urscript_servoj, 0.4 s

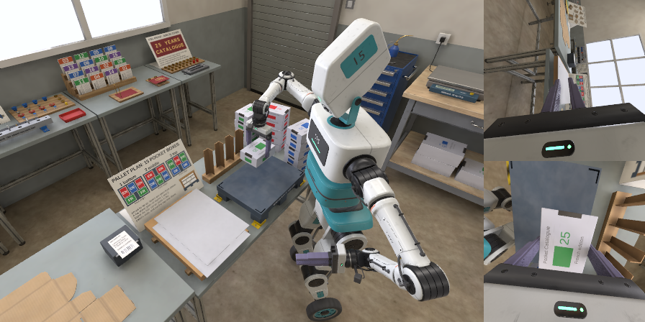R joints 107 76 -107 133 -88 87 15, 323 -300 234, 0 -1 -100, 67 -74 1, 111. L joints -20 81 -77 127 82 78 -136, 257 294 154, 96 -21 -18, 17 -4 98, 20. Torso joints 384. Base. Camera 542 841 1122, -9 -77 -64, -99 12 0
servoj([1.8626, 1.3237, -1.8708, 2.3296, -1.5373, 1.5176, 0.2604]) # right
rq_move(34) # right
servoj([-0.3537, 1.4208, -1.3470, 2.2103, 1.4337, 1.3672, -2.3742]) # left
rq_move(214) # left
set_torso([0.384])
set_base([0.000, 0.000, 0.0000])

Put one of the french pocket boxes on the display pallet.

servoj([1.7637, 0.9727, -1.8992, 2.3323, -1.6096, 1.3750, 0.6102]) # right
rq_move(54) # right
servoj([-0.3543, 1.4231, -1.3476, 2.2123, 1.4324, 1.3684, -2.3734]) # left
set_base([0.000, 0.000, 0.0004])
